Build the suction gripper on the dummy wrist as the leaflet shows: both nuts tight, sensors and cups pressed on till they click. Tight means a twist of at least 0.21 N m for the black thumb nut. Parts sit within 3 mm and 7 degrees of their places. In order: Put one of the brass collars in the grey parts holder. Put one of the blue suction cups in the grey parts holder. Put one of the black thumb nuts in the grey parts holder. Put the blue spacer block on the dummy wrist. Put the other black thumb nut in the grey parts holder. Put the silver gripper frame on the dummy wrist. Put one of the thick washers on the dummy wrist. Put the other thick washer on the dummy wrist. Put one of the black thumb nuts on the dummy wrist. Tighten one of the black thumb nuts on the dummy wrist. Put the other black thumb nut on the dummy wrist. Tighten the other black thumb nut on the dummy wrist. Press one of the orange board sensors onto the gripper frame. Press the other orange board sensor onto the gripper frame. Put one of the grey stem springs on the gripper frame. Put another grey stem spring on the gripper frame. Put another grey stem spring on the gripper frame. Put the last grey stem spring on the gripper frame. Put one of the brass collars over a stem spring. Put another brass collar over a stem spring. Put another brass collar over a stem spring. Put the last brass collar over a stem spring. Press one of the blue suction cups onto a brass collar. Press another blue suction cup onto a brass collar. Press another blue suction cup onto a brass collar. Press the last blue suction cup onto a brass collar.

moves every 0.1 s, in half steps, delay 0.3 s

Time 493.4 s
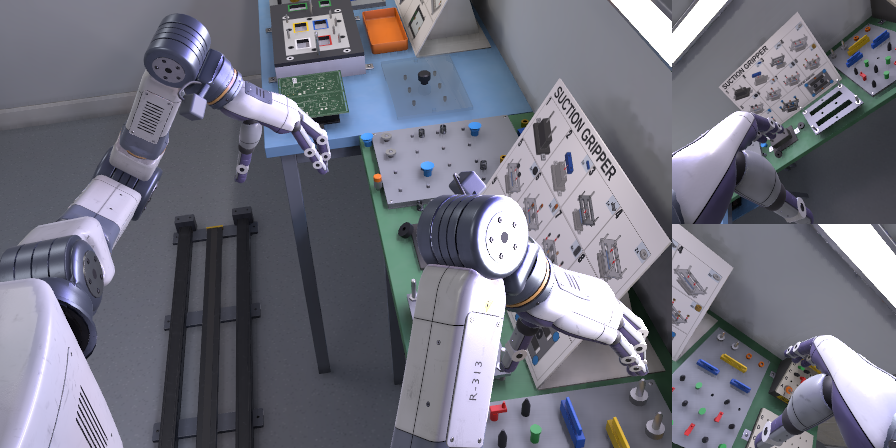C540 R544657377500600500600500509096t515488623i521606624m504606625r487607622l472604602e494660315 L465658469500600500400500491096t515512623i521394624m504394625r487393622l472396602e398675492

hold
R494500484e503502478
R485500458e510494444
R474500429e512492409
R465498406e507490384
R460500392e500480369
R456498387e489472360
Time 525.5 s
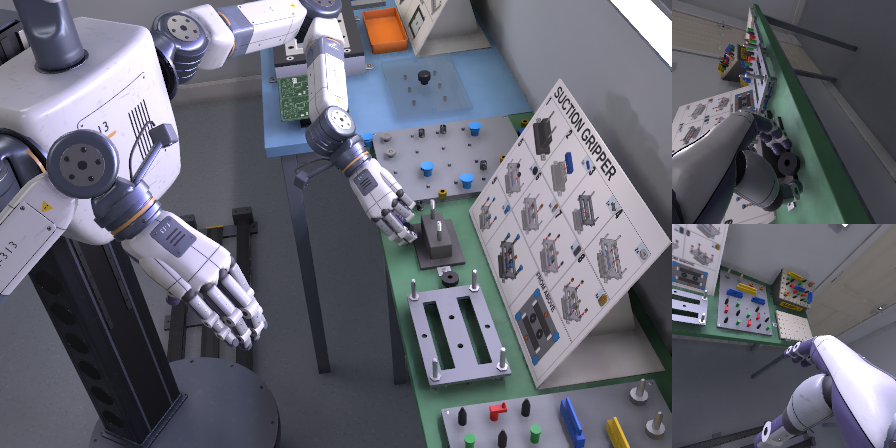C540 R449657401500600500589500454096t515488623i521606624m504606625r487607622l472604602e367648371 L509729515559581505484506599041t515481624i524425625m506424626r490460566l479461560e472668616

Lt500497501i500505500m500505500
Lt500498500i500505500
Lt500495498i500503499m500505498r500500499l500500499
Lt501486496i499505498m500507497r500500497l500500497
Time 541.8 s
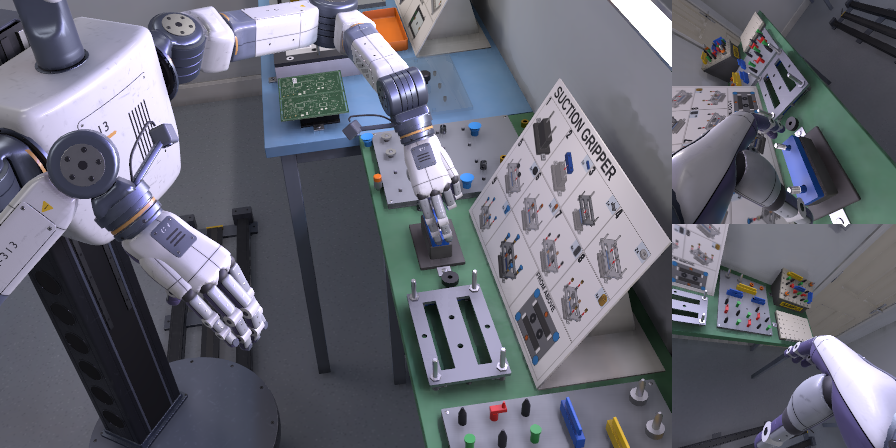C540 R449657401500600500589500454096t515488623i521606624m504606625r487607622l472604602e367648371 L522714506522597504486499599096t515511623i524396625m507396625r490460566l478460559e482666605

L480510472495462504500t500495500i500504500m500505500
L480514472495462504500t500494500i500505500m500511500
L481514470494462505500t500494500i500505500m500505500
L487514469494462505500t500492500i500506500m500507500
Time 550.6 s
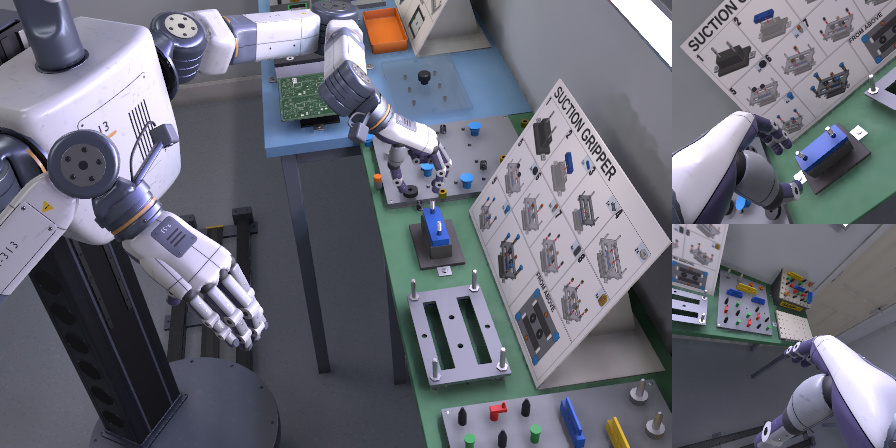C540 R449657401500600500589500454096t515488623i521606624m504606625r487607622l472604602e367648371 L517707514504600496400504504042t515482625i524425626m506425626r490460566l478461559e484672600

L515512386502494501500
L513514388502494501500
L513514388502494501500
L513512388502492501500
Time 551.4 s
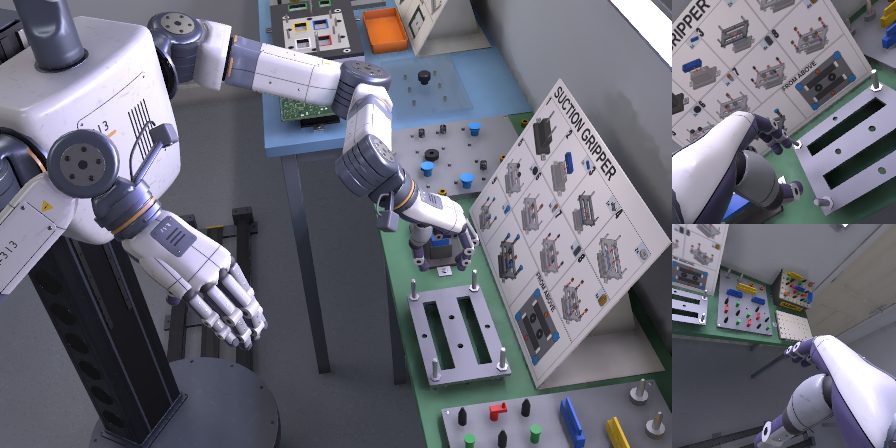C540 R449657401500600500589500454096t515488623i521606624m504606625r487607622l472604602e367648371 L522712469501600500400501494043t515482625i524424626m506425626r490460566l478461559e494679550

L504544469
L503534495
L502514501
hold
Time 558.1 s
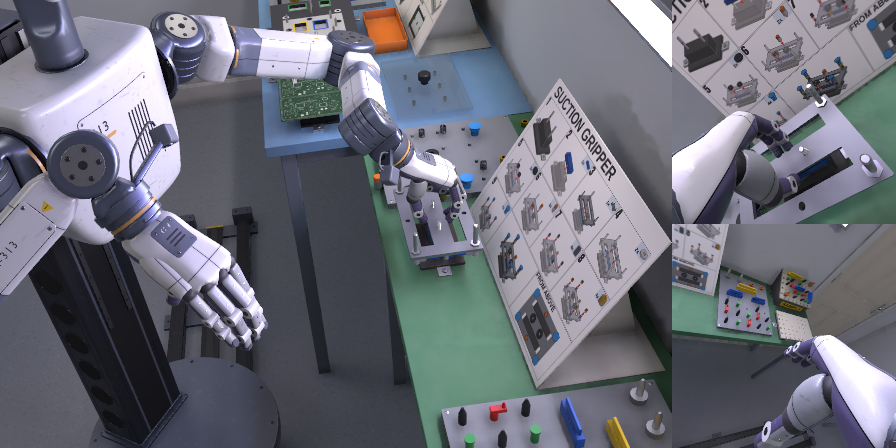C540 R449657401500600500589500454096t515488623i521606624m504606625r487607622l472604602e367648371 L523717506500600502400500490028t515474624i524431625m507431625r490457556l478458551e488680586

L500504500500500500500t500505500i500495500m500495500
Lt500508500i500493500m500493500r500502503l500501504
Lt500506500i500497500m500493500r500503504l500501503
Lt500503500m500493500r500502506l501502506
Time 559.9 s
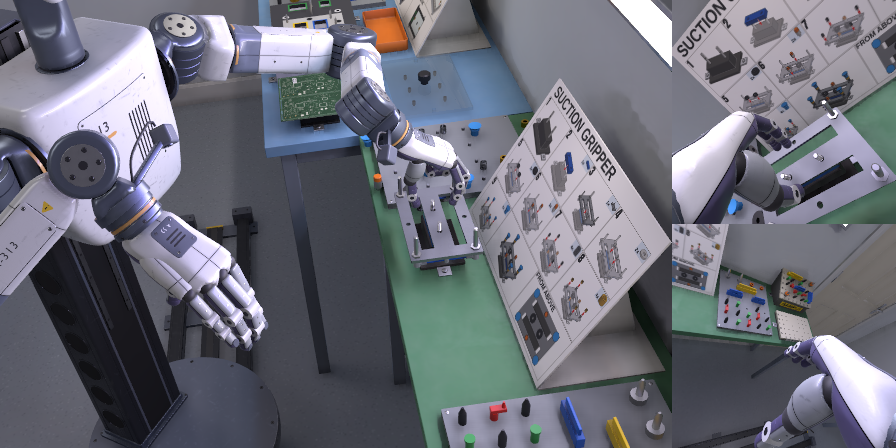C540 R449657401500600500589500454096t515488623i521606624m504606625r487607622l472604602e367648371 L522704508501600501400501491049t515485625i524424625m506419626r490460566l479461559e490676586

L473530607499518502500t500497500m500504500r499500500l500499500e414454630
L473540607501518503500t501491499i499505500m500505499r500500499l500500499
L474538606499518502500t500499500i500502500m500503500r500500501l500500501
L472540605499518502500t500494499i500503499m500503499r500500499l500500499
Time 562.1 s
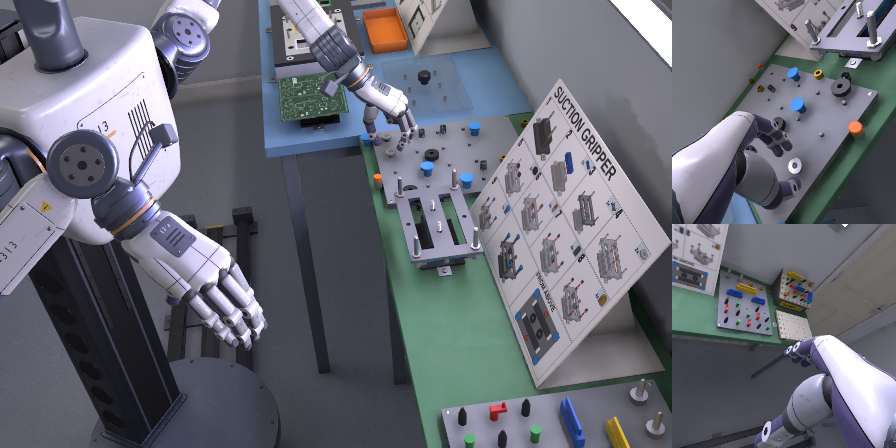C540 R449657401500600500589500454096t515488623i521606624m504606625r487607622l472604602e367648371 L506722574500600500405500530034t515477624i524428625m506428626r490460566l478461560e437631636

L500502500
hold
Lt500490501i500510501m500506500
hold
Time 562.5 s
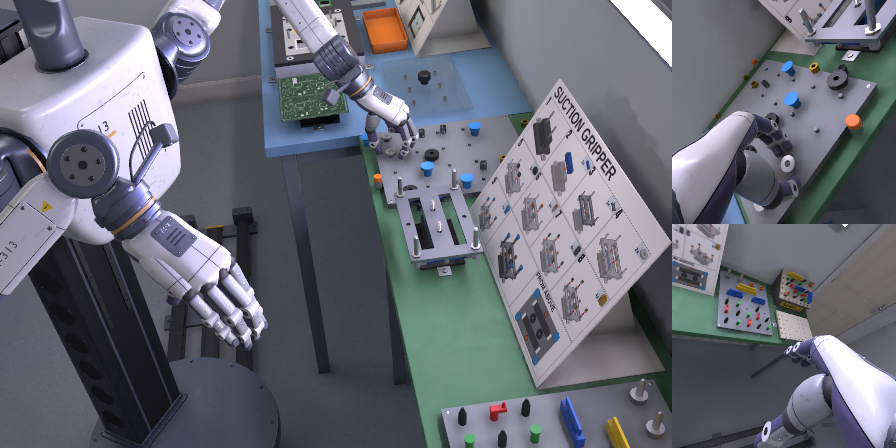C540 R449657401500600500589500454096t515488623i521606624m504606625r487607622l472604602e367648371 L506727574500600499405500530034t515477624i524428625m506428626r490460566l478461560e439633636

Lt500496500i500505500m500506500
Lt500497499i500503499m500506499
Lt501496499i500503499m500502499r500500499l500500499
Lt501491498i499506499m500503499r500500498l501500498
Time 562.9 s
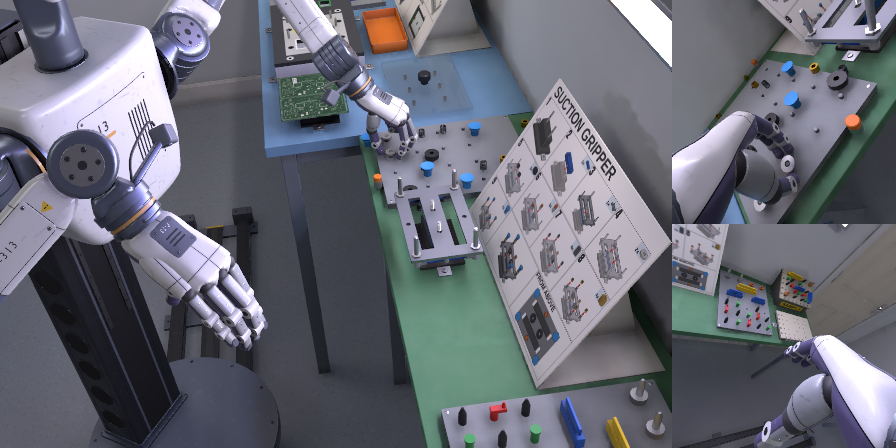C540 R449657401500600500589500454096t515488623i521606624m504606625r487607622l472604602e367648371 L506727574500600499405500530022t515471625i524435626m506432626r490460566l478461560e439633636

L500498500t501488497i499507498m500503498r500500497l501500497
L500492500t501491498m500503499r500500497
L500484500t501494498i499505498m500502499r500500497l501500497
L500476500i499505499r500500497
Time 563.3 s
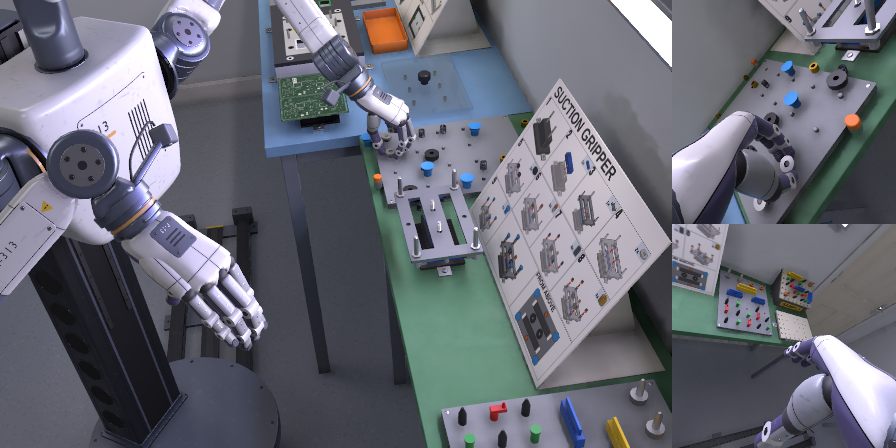C540 R449657401500600500589500454096t515488623i521606624m504606625r487607622l472604602e367648371 L506727574500600499405500530016t515468624i524438625m506437625r490460565l479461559e439633636

L500476500i499504499r500500497l500500498e486494503
Lr500500497l500500498
hold
Lr500499498l500499498
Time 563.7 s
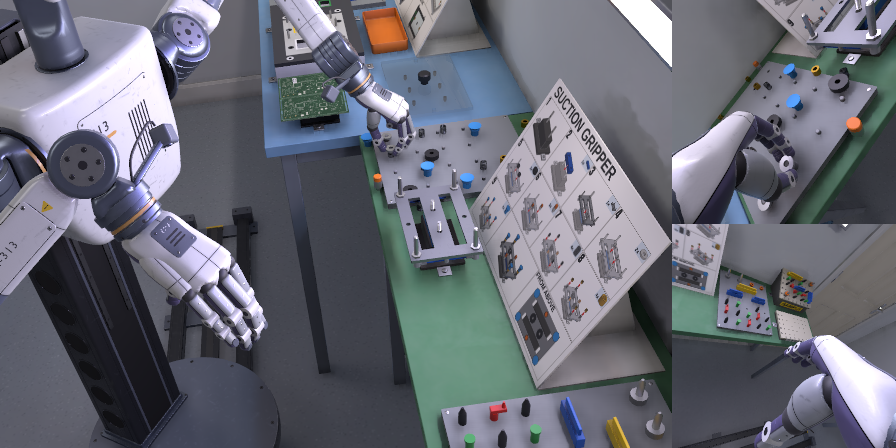C540 R449657401500600500589500454096t515488623i521606624m504606625r487607622l472604602e367648371 L506724574500600499405500530014t515467624i524439625m506437624r490460562l479461556e438632636

hold
L501498496
L505486482500496500500i499505499r499499499l500499499
L511474459500492500500
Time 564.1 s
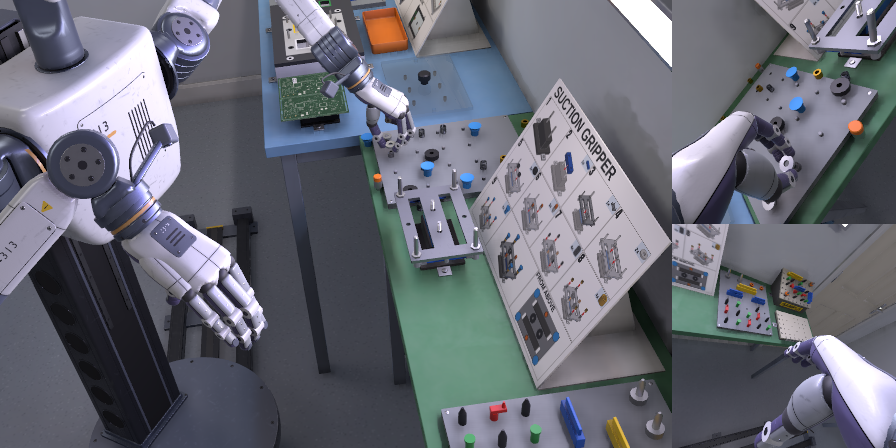C540 R449657401500600500589500454096t515488623i521606624m504606625r487607622l472604602e367648371 L506722574500600499405500530014t515467624i524439625m506437624r490460559l479460553e436632636

L519464433500486500500
L524462412500482500500r500499499l500499499
L527460400500480500500
L527460397500480500500
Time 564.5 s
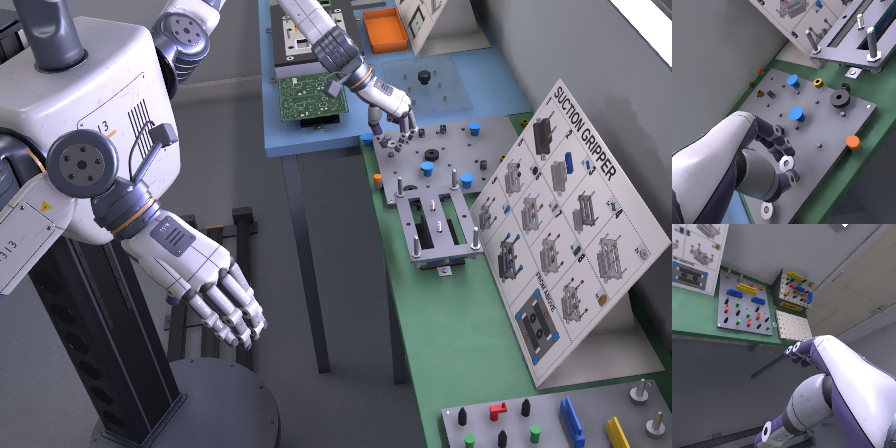C540 R449657401500600500589500454096t515488623i521606624m504606625r487607622l472604602e367648371 L508719569500600499404500527014t515467624i524439626m506437624r490459557l478459552e438633636

L528460395500480500500t501492498i499506498m500502499r500499499
L528460395502478501500
L527460397503478499500
L527462397501480498500
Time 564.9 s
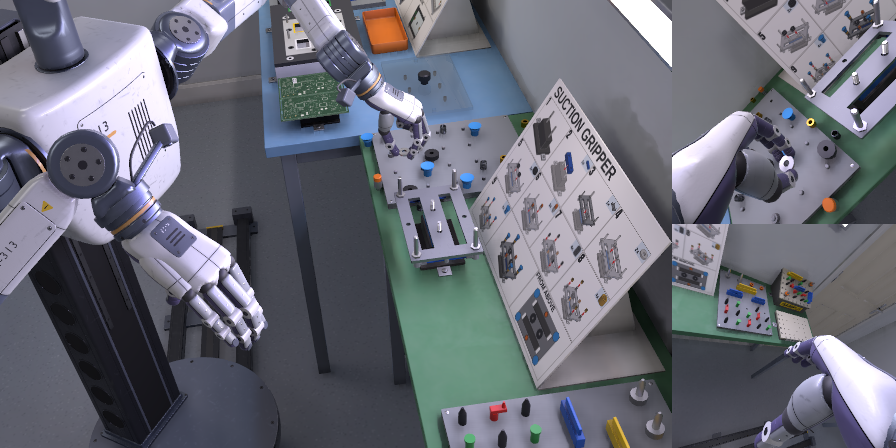C540 R449657401500600500589500454096t515488623i521606624m504606625r487607622l472604602e367648371 L513711549500600499401500513014t515467624i524439626m506437624r490458557l478458551e454648631

L527464397501480498500e595552378
L527472400500480500500e582534379
L521508420500482500500t501495499i500504499m500501500
L514544444500484500500r500500501
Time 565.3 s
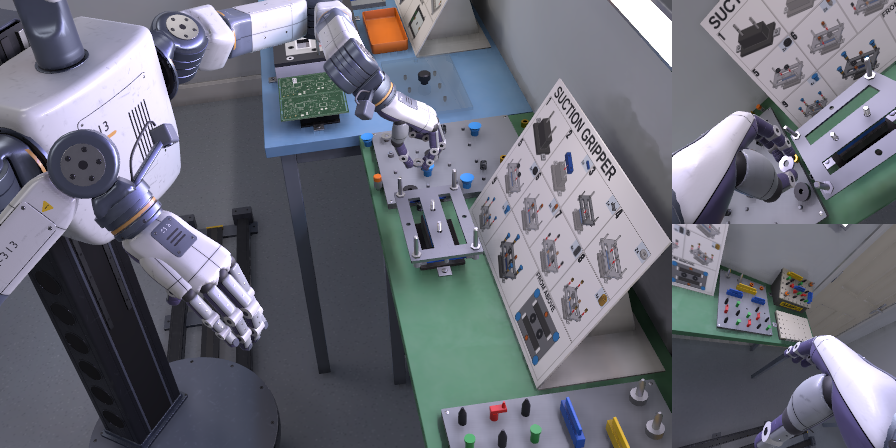C540 R449657401500600500589500454096t515488623i521606624m504606625r487607622l472604602e367648371 L518703528500600499400500499014t515467624i524439626m506437624r490457556l478458551e475666613

L506558473l501501501
L503546492500494500500t501495499
L499526502t501496499m500501500r500500501
Ll500500501
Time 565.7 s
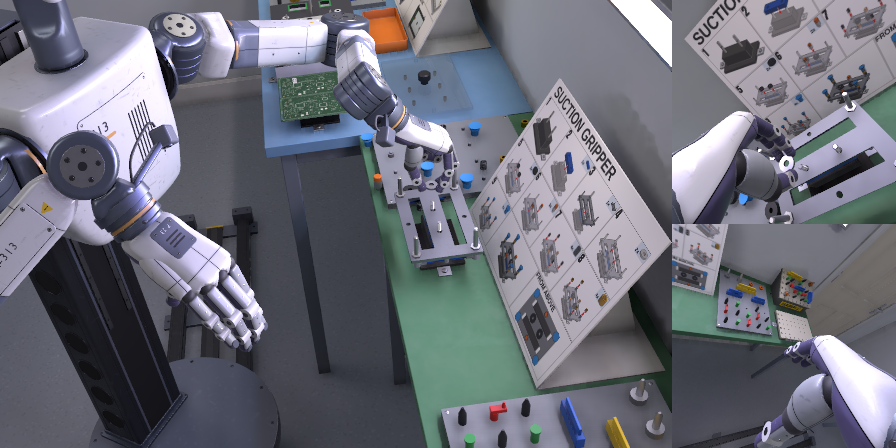C540 R449657401500600500589500454096t515488623i521606624m504606625r487607622l472604602e367648371 L522706513500600499401500487014t515467624i524439626m506437625r490457557l478458551e487673593

L500502500i499503499r500501501
Lt501497500r500501501l500500501
Lr500501502l501501501
Ll501501502
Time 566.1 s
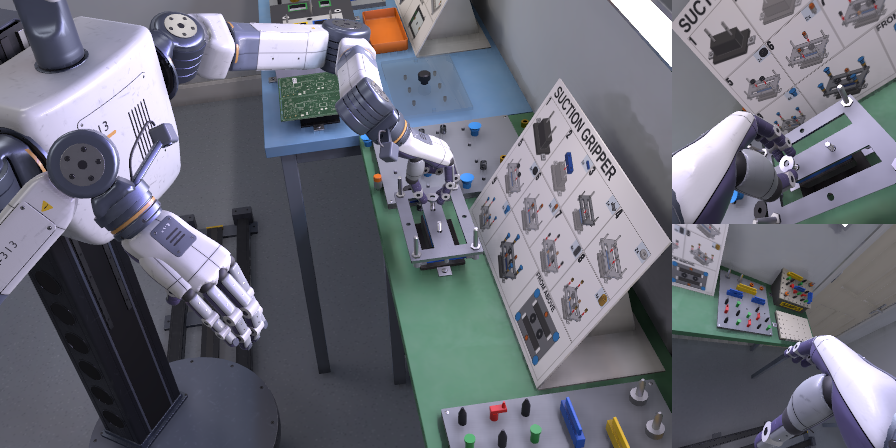C540 R449657401500600500589500454096t515488623i521606624m504606625r487607622l472604602e367648371 L522711513500600499401500485014t515468624i524439626m506437625r490458558l478459552e487676592

Lm501500500
L500502500t501497499i499502499m500499500
L500504500t501498499r500500501l500500501
L499508502t501499499i500501499m500499500r500500502
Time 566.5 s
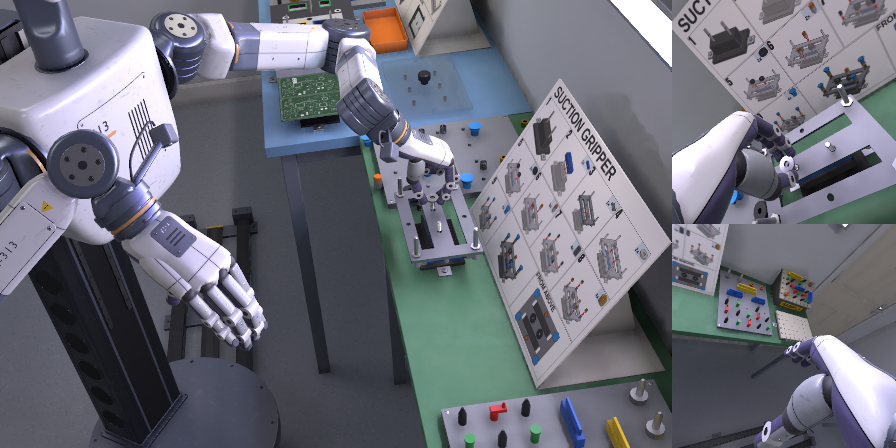C540 R449657401500600500589500454096t515488623i521606624m504606625r487607622l472604602e367648371 L522711513500600499401500485015t515468625i524440626m506437625r490459560l479460554e487676592

L499510502t501497499i500502499m500501499l500500501
Lt501496499
Li499503499r500500499
Lt500496499m500501500l500500499
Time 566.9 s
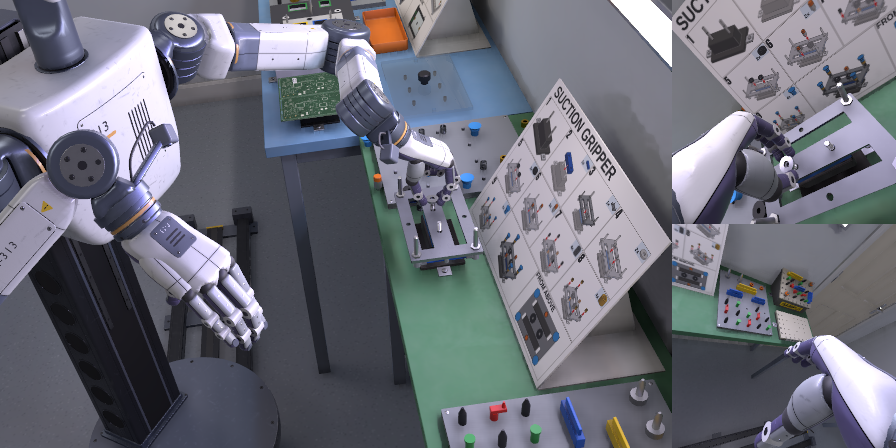C540 R449657401500600500589500454096t515488623i521606624m504606625r487607622l472604602e367648371 L522712513500600500401500485016t515469624i524439625m506436625r490459561l479460555e487676592

hold
Lt501495499i499504500r500500498
L500506500t501493498i499505499m500502499r500499498l500499498
L500516500r500499497l501499498
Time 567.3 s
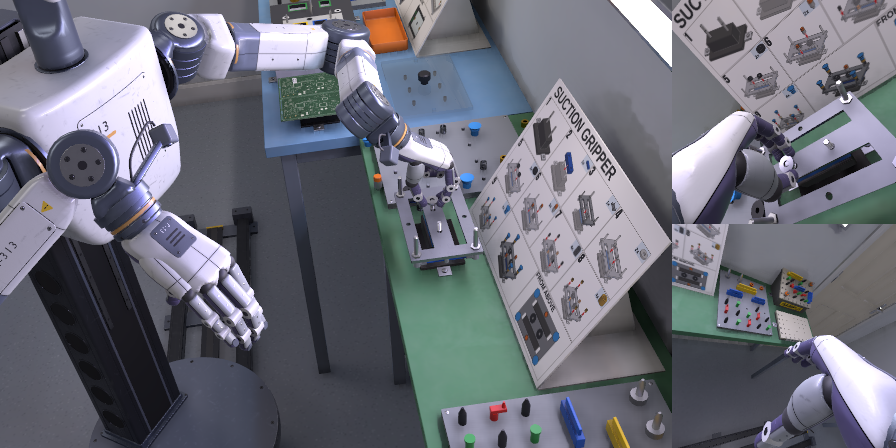C540 R449657401500600500589500454096t515488623i521606624m504606625r487607622l472604602e367648371 L522713513500600499401500485015t515468624i524439625m506436625r490459561l478460555e486676592

L500520500t500497499i500502499m500501500r500500499l500500499
Lt500501500i500499500m500500501r500501501l500501501
Lt500503500i500497500m500497500
Lt500504500i500495500m500495500r500500502
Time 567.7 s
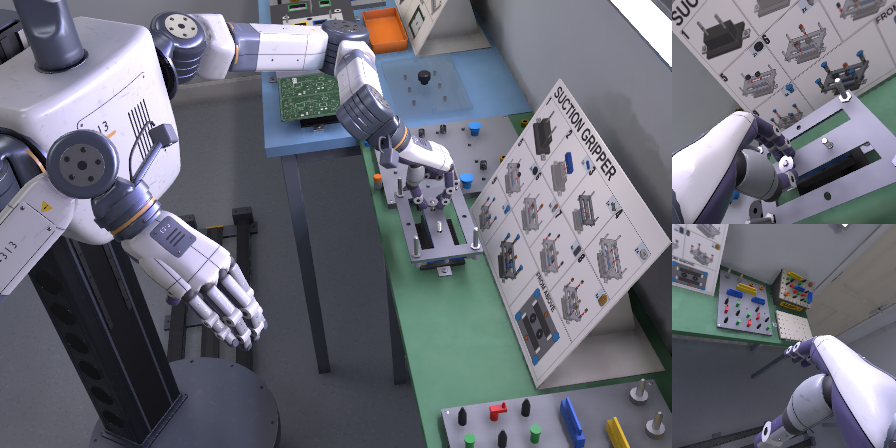C540 R449657401500600500589500454096t515488623i521606624m504606625r487607622l472604602e367648371 L522715513500600499401500485014t515467624i523440625m506436624r490458558l479459553e486677592

Lt500507500i500491500m500493500r500500502l500500502
Li500493500m500496500r500500503l500500503
Lr500500503
hold
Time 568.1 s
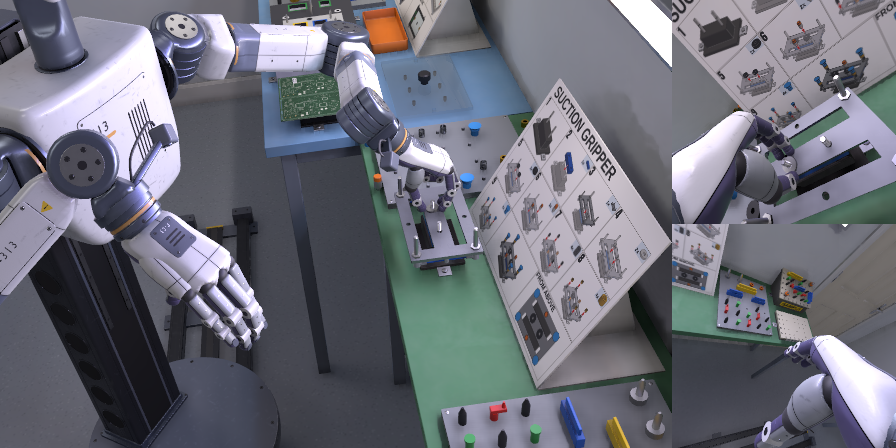C540 R449657401500600500589500454096t515488623i521606624m504606625r487607622l472604602e367648371 L522715513500600499401500485022t515471624i524436625m506432625r490459560l478460554e486677592

Lr500500502l501500502
Lr500500502
hold
Lr500501501l500500501
Lr500501501l500501501
L500496500
L500474500500502500500
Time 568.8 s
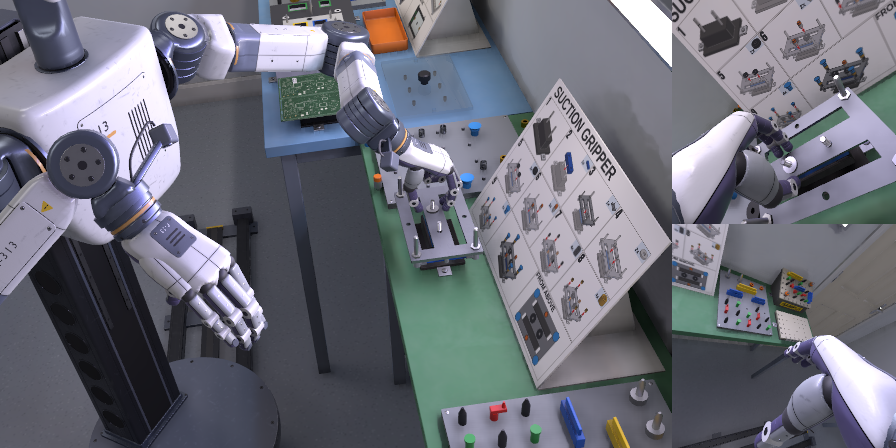C540 R449657401500600500589500454096t515488623i521606624m504606625r487607622l472604602e367648371 L522715513500600499401500485031t515476624i524430625m506430625r490459565l479460559e486677593

L499448504500504500500
L495428525501516498500
L488430550500528500500t500501500
L481460581500536500500
L476494602500538500500m500499500
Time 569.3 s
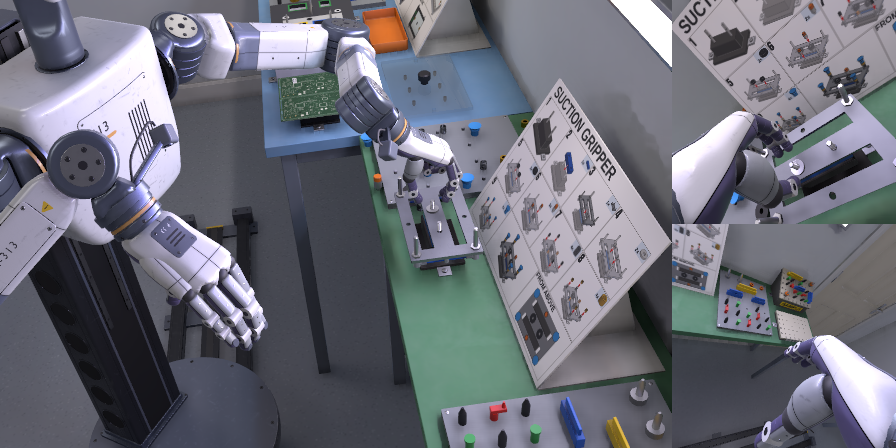C540 R449657401500600500589500454096t515488623i521606624m504606625r487607622l472604602e367648371 L522709514500600499401500487031t515476624i524430625m506430625r490460566l479461560e486676593

L473522610500538500500
L475528611499538502500i500499500
L473530610499538502500
L473530610499538502500t501501500
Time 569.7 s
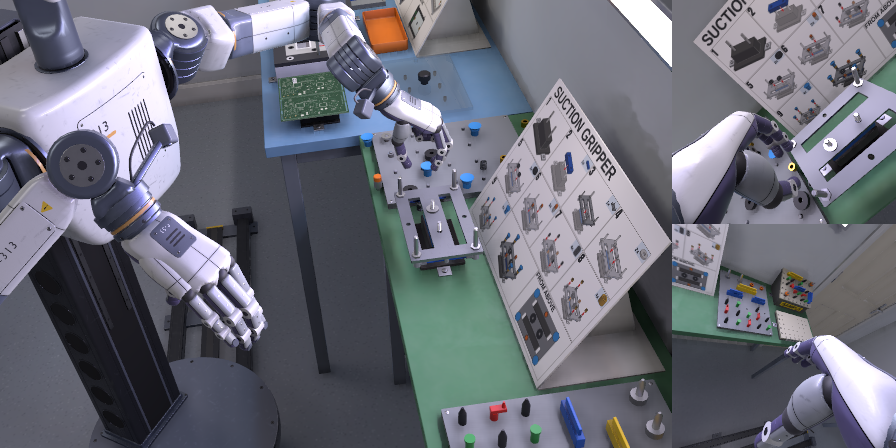C540 R449657401500600500589500454096t515488623i521606624m504606625r487607622l472604602e366648371 L518703531500600500401500511032t514477624i524430625m506429625r490460566l479461560e477666611

L473530610500538500500e383396551
L474530608500538500500
L476528602499536502500
L477526598499534502500
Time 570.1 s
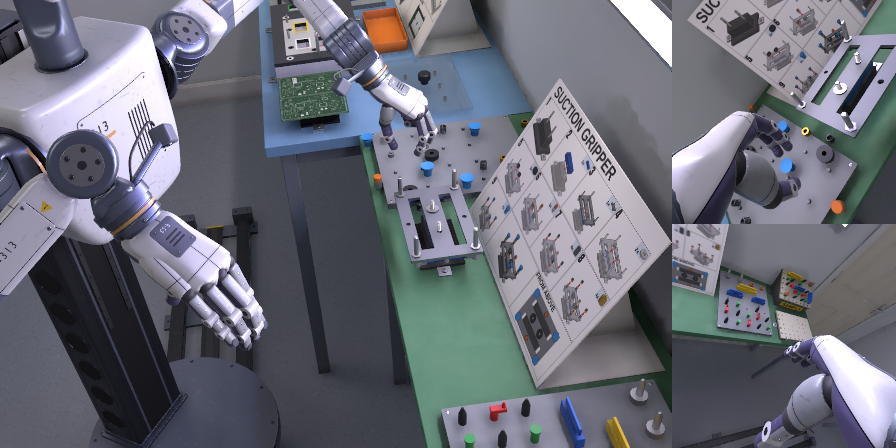C540 R449657401500600500589500454096t515488623i521606624m504606625r487607622l472604602e366648371 L513709552500600500407500537034t515477624i524429625m506429625r490460566l479461560e453646632

L481524591500530500500e451452501
L485522586500528500500e453494509
L485522579500528500500e453530516
L485524560498524499500e460540516
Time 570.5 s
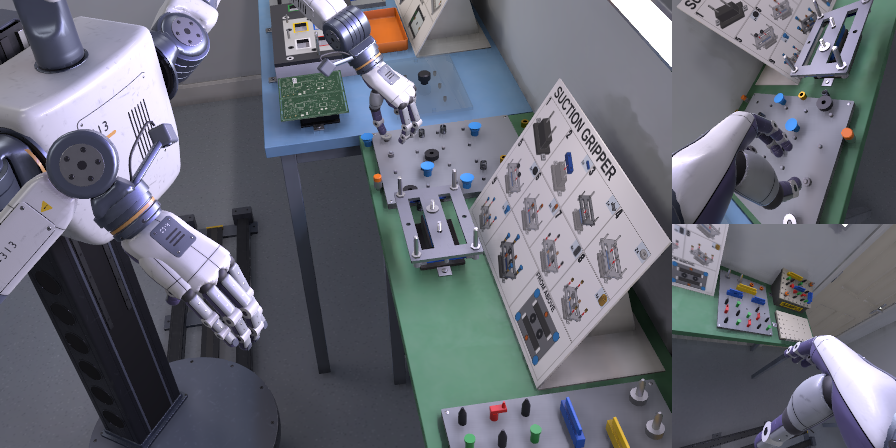C540 R449657401500600500589500454096t515488623i521606624m504606625r487607622l472604602e367648371 L508714573500600500419500558034t515478624i524429625m506429625r490460566l479461560e435629636

L488528543498520499500
L493518522
hold
hold
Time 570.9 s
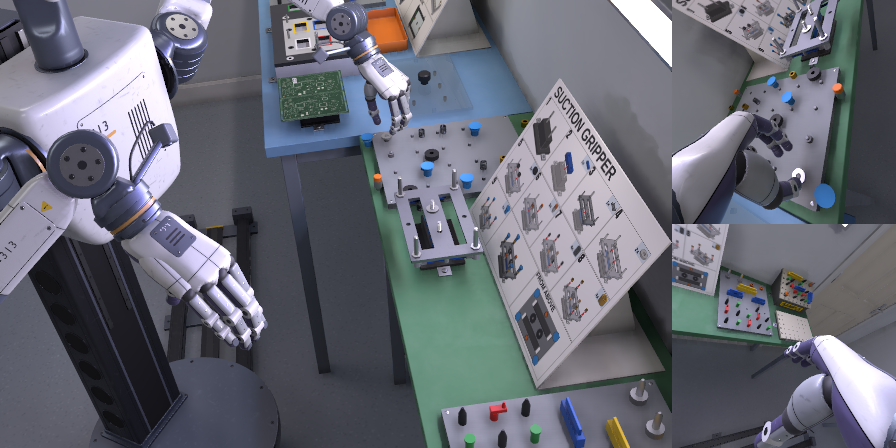C540 R449657401500600500589500454096t515488623i521606624m504606625r487607622l472604602e366648371 L505719587500600500430501571034t515478624i524429625m506429625r490460566l479461560e426632638

L500500500
hold
L502510501
L503524502502500501500
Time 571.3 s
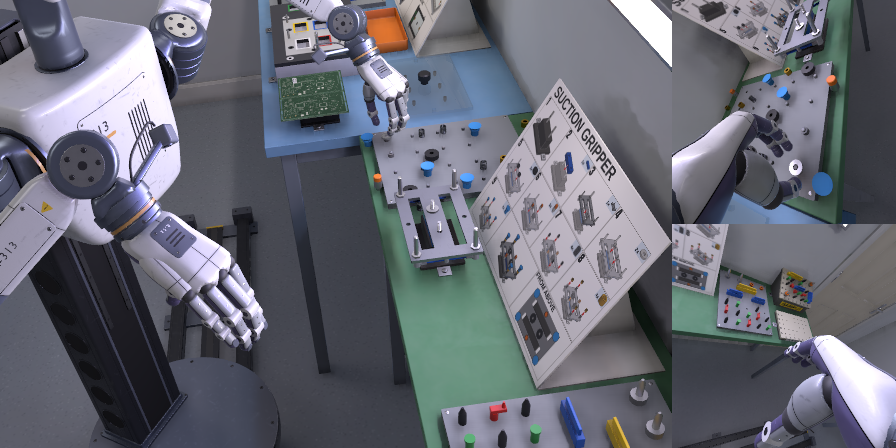C540 R449657401500600500589500454096t515488623i521606624m504606625r487607622l472604602e367648371 L505720589500600500432501573034t515478624i524429625m506429625r490460566l479461560e425634639

L503532502
L502530501
L500522500
hold
hold
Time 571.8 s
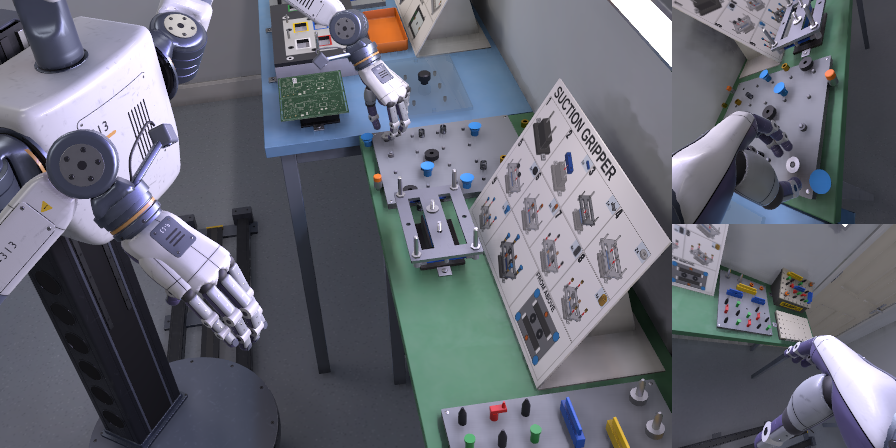C540 R449657401500600500589500454096t515488623i521606624m504606625r487607622l472604602e367648371 L505724589500600500432500573034t515478624i524429625m506429625r490460566l479461560e427635639

Li500501500
Lt500490500i500510500m500510500
Lt500496500i500502500m500501500
Lt500492499i500504499m500503499r500500498l501499498
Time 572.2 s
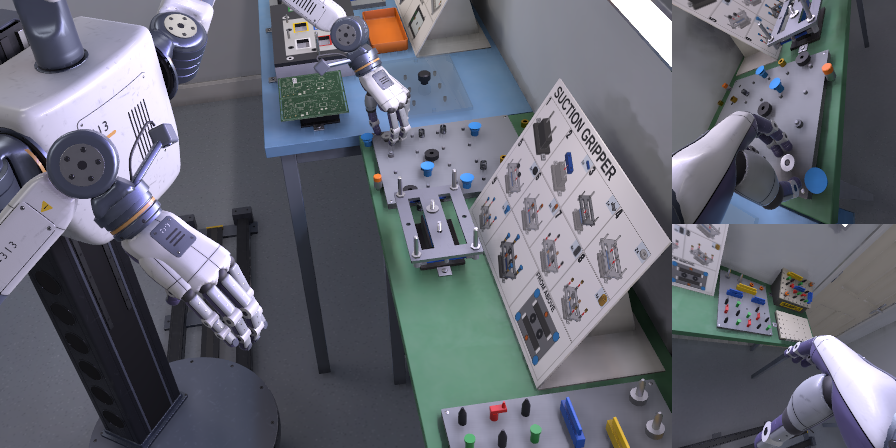C540 R449657401500600500589500454096t515488623i521606624m504606625r487607622l472604602e367648371 L505727589500600500432500573034t515478624i524429625m506429625r490460566l479461560e428636639

Lt501489497i499505498m500505498r500500497l501500497
Ll501500497
Lt499504501i500499501m500503501r500500502l500500502
Lt499504502i500498501m500497502
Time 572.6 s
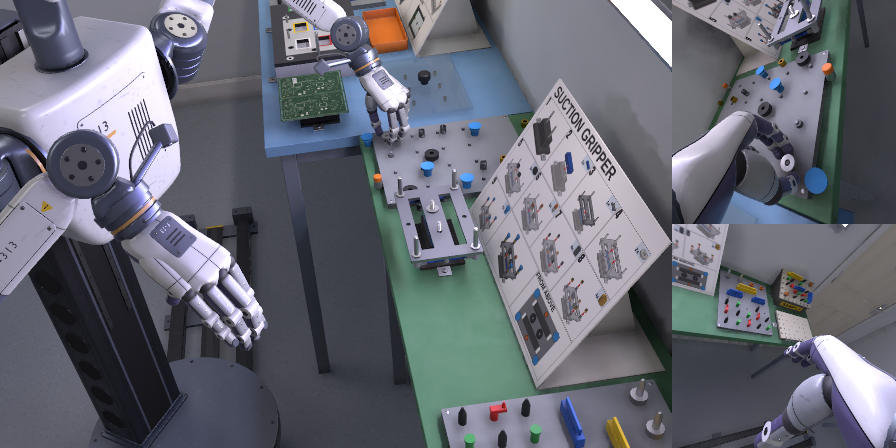C540 R449657401500600500589500454096t515488623i521606624m504606625r487607622l472604602e367648371 L505727589500600500432500573022t515470624i524434625m506433624r490460565l479461559e428635639

Lt500499500i500501500m500499500r499500501l500500501
Lt501491498i500505499m500503499r500500497l500500498
Lt501489497i500506499m500506498r500500497
Lt500501501i500499500m500499501r500500501l500500501
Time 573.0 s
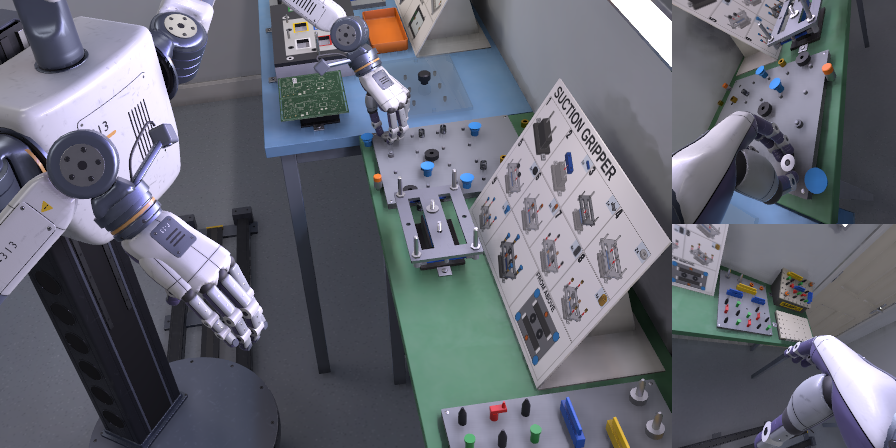C540 R449657401500600500589500454096t515488623i521606624m504606625r487607622l472604602e367648371 L505727589500600500432500573020t515470624i523434625m506436625r490460566l479461559e428635639

Lt500498500i499502499m500499500r500500501l500500501
Lt501493498i499504498m500501499r500499498l500499498
Li499504499m500503499r500500497l501500497
Lt501492498i500505499m500504499r500500497l501499497
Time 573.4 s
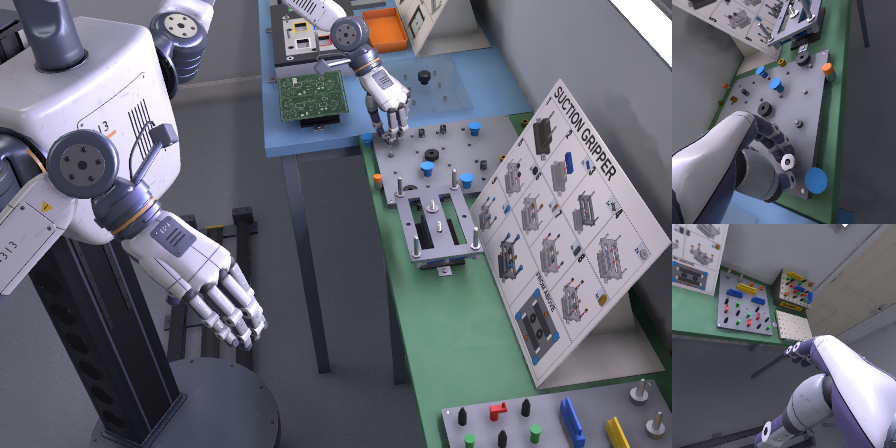C540 R449657401500600500589500454096t515488623i521606624m504606625r487607622l472604602e367648371 L505727589500600500432500573016t515468624i524435625m506437625r490460564l479461558e428635639

Lr500500497l501499498
L500496500l500500498
L500490500t501492498i499506499r500500497l500500498
L500482500t501491497r500499497l500500498
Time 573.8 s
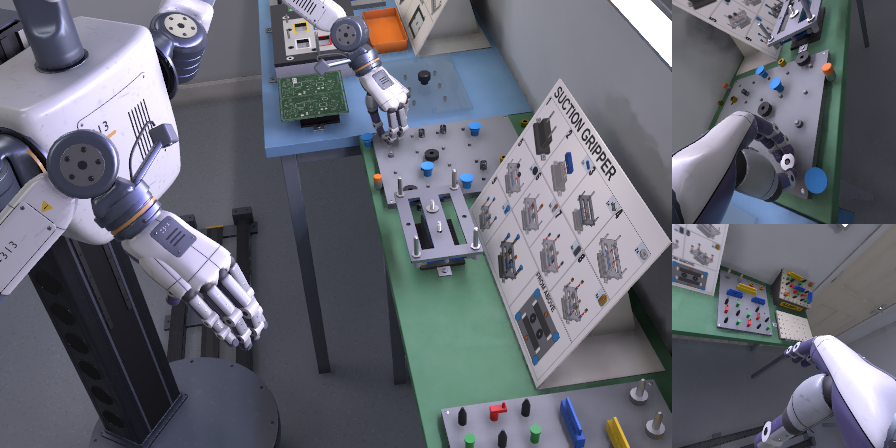C540 R449657401500600500589500454096t515488623i521606624m504606625r487607622l472604602e367648371 L505727589500600500432500573014t515466623i524436625m506438624r490460561l479460555e428635639

L500476500m500503499l500499498
L500478500
Li499507498m500504499r499499499l500499499
hold
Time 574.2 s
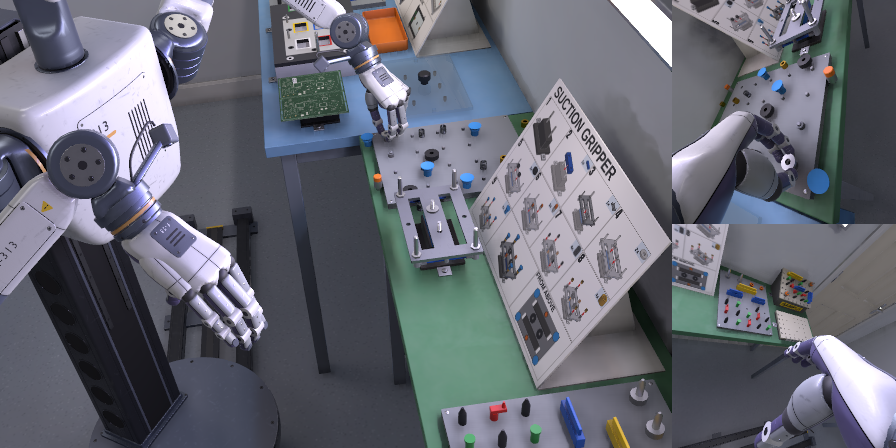C540 R449657401500600500589500454096t515488623i521606624m504606625r487607622l472604602e367648371 L505724589500600500432500573014t515466624i524436625m506438624r491459558l479460553e427635639

hold
L506488477500496500500r500498499
L510476454500488500500
L515472428500482500500
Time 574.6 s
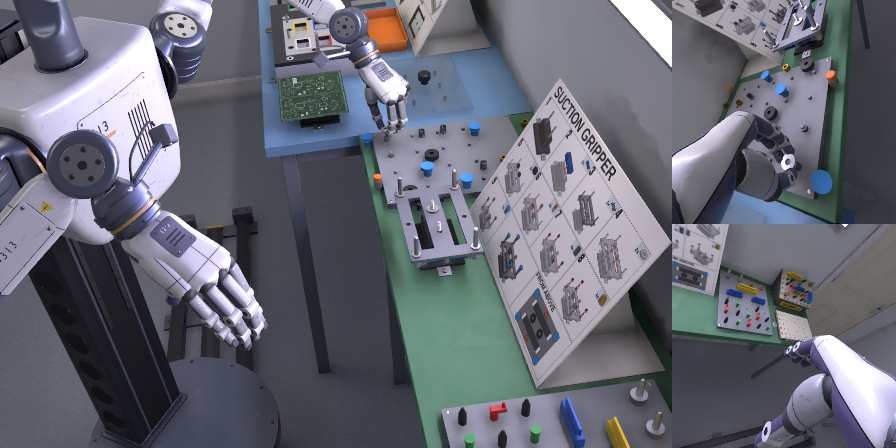C540 R449657401500600500589500454096t515488623i521606624m504606625r487607622l472604602e367648371 L505722589500600500432500573014t515466623i524436625m506438625r490458557l478459551e426634639

L518474413502478501500
L519474397500476500500
L521474391500472500500
L523472388498470499500
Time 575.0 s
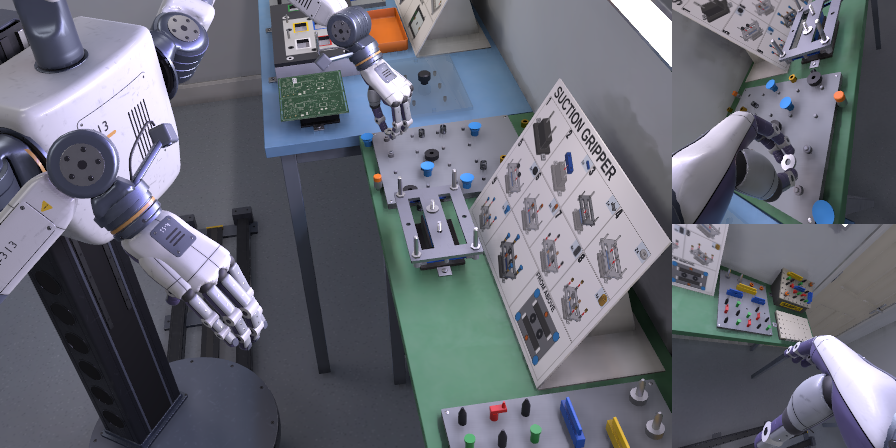C540 R449657401500600500589500454096t515488623i521606624m504606625r487607622l472604602e367648371 L507718579500600501426499567014t515466623i524437625m506439625r490457556l478459551e430631637

L526468387499470497500
L526468387499470497500
L526468384501470498500
L525470386500470500500
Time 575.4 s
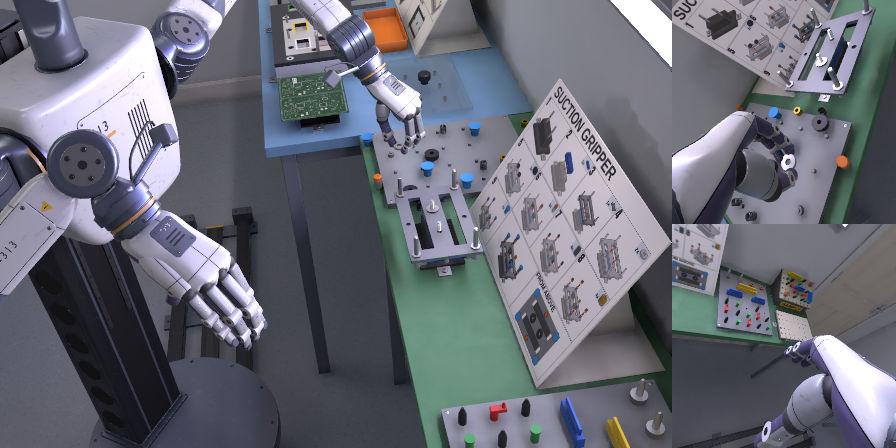C540 R449657401500600500589500454096t515488623i521606624m504606625r487607622l472604602e367648371 L511713558499600500415499553014t515466623i524437625m506439625r490457556l478459551e443637635

L523470385500470500500e617590403
L523472388500470500500e611572387
L523470388500472500500e604558370
L523474385500472500500e593546360
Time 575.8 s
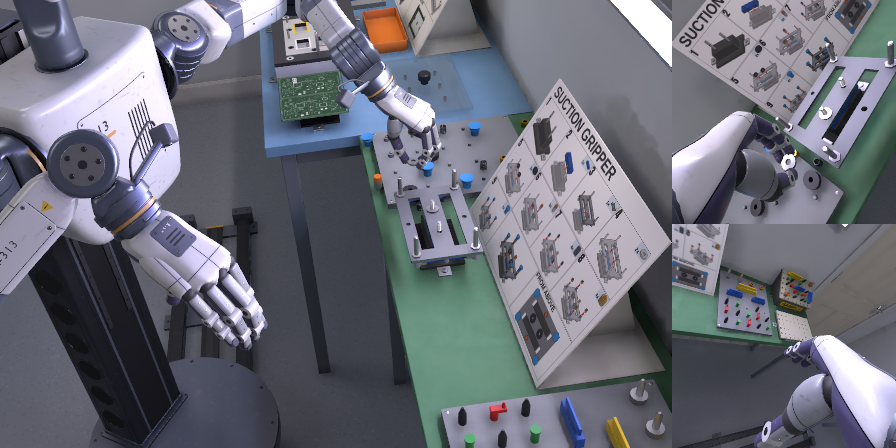C540 R449657401500600500589500454096t515488623i521606624m504606625r487607622l472604602e367648371 L516706535500600500406500534013t515466623i524437625m506439625r490457556l478459551e463656625

L522478387503472499500e580532358
L518506403503472499500t502491498
L514538427501474498500
L507560461500482500500
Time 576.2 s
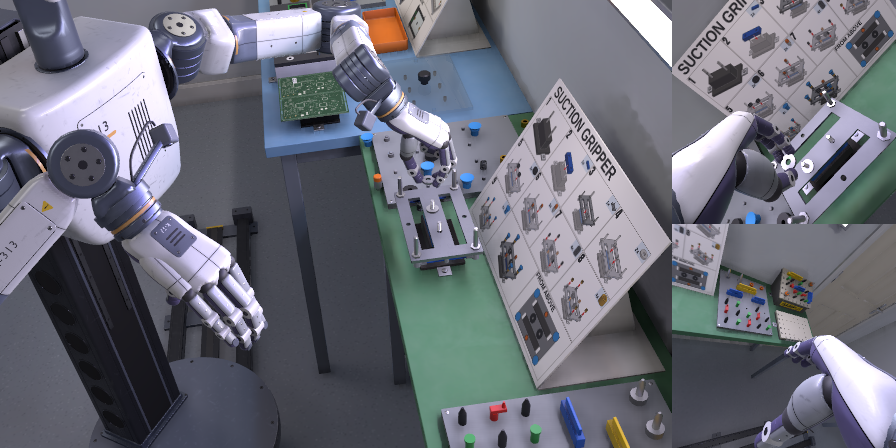C540 R449657401500600500589500454096t515488623i521606624m504606625r487607622l472604602e367648371 L521701512499600500401499515013t515466623i524437625m506439625r490457556l478459551e484669601

L503554485
L501534498t501492497i499506498m500502499
Lt501493498
L500504500i499505498m500501499
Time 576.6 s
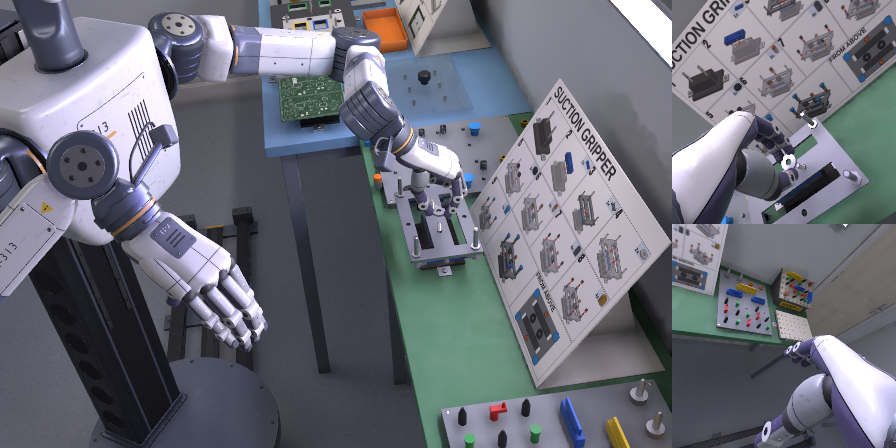C540 R449657401500600500589500454096t515488623i521606624m504606625r487607622l472604602e367648371 L523708499499600501400499499014t516466624i524437625m506439625r490457556l478459551e491675581

Lt502492498
Lt502490497i499506498m500502499
hold
L499502502m499503499
